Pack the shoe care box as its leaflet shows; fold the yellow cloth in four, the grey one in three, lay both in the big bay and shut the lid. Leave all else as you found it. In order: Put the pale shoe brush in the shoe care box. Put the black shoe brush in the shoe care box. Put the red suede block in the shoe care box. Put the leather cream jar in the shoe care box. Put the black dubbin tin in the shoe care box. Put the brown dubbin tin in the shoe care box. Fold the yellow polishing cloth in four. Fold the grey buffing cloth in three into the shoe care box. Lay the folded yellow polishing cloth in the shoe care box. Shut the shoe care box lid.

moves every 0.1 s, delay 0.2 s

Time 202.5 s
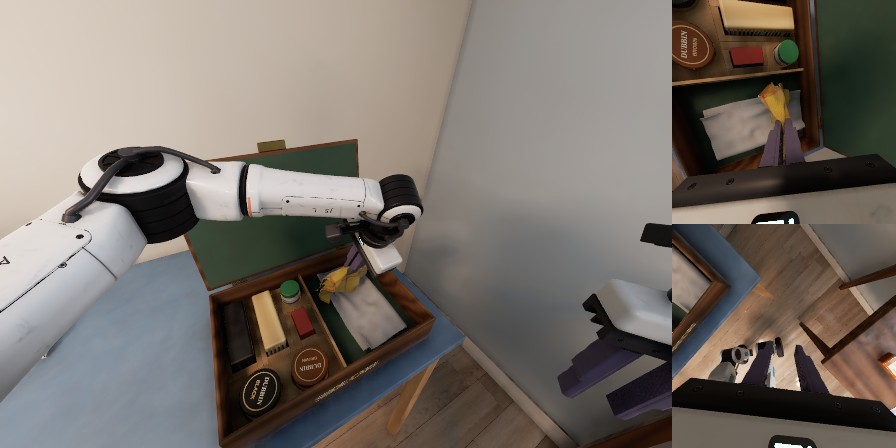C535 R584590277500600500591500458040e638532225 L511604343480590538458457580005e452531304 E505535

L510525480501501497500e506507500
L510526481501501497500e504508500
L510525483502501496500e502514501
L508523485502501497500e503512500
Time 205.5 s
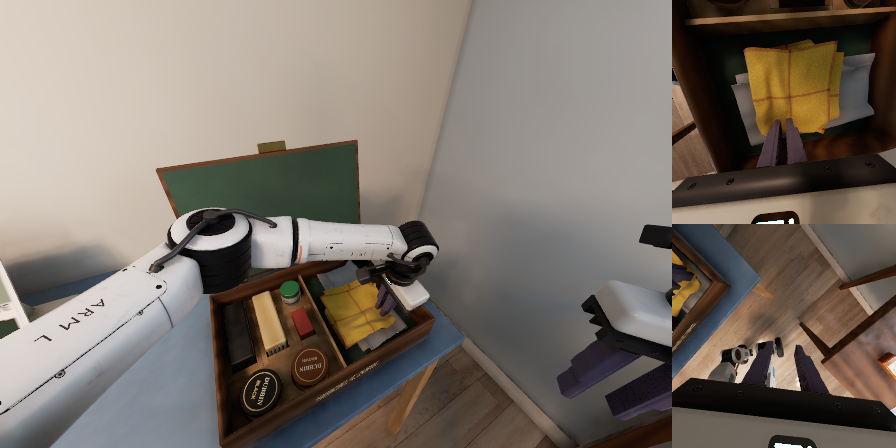C535 R584590277500600500591500458040e638532225 L531629335494598519454480587009e464547302 E505535

L499465498
L499458498500500500516
L499457498
L498457498500499500508
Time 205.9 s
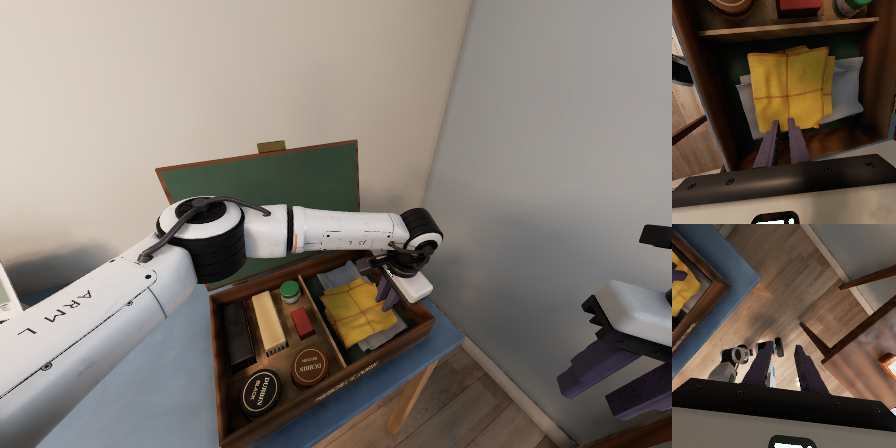C535 R584590277500600500591500458040e638532225 L530617335495598519454480587025e462540303 E505535

L495455500501496500500
L490453504502493500508
L481452510503487499500
L474453515504482498507
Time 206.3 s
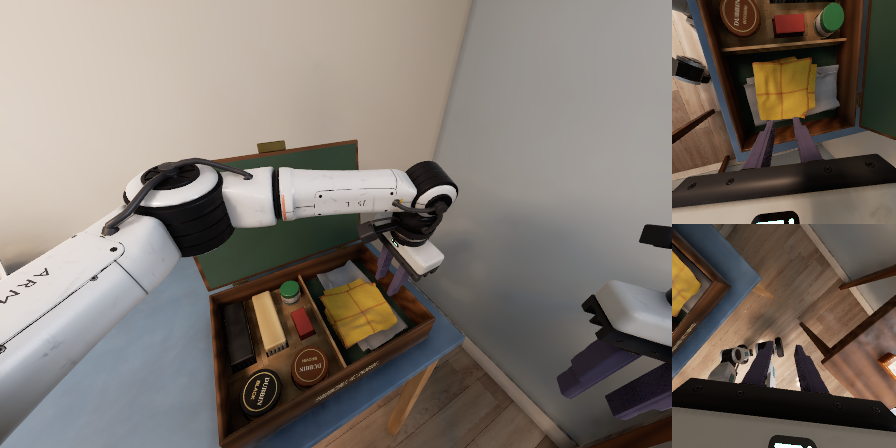C535 R584590277500600500591500458040e638532225 L529597334494598520451479585041e459529302 E505535

L473457515505481498500
L475463514505482499505
L479469512504485499500
L481474511504487499508
